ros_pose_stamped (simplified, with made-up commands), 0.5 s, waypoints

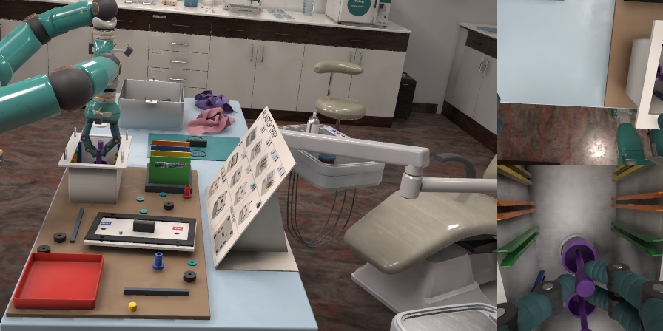R 405 146 111, -7 3 -100, -100 0 7, 5, tips 0 -11 145, 12 11 147, -12 12 146. L 392 352 228, -1 0 -100, 0 -100 0, 126, tips 0 75 145, 12 -74 147, -12 -74 147. Base. Camera 571 -1431 720, 14 92 -37, 99 -11 10
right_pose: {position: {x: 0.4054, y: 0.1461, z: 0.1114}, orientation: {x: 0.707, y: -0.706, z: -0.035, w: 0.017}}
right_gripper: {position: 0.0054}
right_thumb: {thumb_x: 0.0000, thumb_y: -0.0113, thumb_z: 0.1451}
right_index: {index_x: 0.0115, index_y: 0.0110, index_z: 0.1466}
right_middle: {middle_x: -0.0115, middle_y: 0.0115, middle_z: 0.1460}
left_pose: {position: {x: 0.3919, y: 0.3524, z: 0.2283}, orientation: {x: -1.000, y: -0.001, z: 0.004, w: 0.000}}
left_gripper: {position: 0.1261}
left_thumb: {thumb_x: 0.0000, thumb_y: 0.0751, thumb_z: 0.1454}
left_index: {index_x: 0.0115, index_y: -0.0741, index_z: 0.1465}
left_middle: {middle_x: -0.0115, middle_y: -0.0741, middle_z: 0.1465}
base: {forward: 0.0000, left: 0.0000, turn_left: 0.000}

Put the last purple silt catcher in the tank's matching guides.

right_pose: {position: {x: 0.4055, y: 0.1458, z: 0.1106}, orientation: {x: 0.707, y: -0.706, z: -0.035, w: 0.017}}
right_gripper: {position: 0.0247}
right_thumb: {thumb_x: 0.0000, thumb_y: -0.0212, thumb_z: 0.1452}
right_index: {index_x: 0.0115, index_y: 0.0206, index_z: 0.1466}
right_middle: {middle_x: -0.0115, middle_y: 0.0211, middle_z: 0.1460}
left_pose: {position: {x: 0.3920, y: 0.3524, z: 0.2283}, orientation: {x: -1.000, y: -0.001, z: 0.004, w: 0.000}}
